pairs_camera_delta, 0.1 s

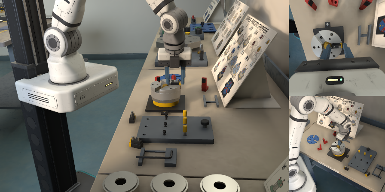R 111 -56 1074, 8 82 57, 99 0 -13, 41. Base. Camera 468, -5 -92 -39

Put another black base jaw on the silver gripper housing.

position x=-1 y=-14 z=-6 | base forward=+0 left=+0 turn_left=+0.0
